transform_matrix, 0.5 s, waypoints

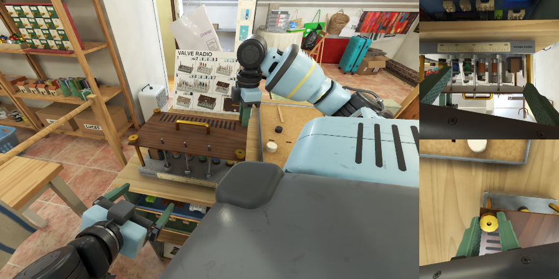R 348 -535 1005, -2 -1 -100, -67 74 1, 25. L 411 -170 955, 33 -83 -45, 94 26 20, 110. Base. Head -55 40. Camera 160 -70 1327, 44 -63 -64, -82 -57 0
right matrix: -0.740 -0.673 -0.016 0.348 -0.673 0.740 -0.006 -0.535 0.016 0.007 -1.000 1.005; gripper: 0.025
left matrix: 0.051 0.943 0.328 0.411 0.494 0.262 -0.829 -0.170 -0.868 0.204 -0.453 0.955; gripper: 0.110
base: 0.000 0.000 0.000
head: -0.960 0.697

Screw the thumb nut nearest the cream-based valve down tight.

right matrix: -0.977 -0.215 -0.016 0.348 -0.215 0.977 -0.004 -0.535 0.016 -0.001 -1.000 1.005; gripper: 0.022
left matrix: 0.037 0.943 0.331 0.412 0.499 0.269 -0.824 -0.169 -0.866 0.195 -0.460 0.955
head: -0.958 0.697
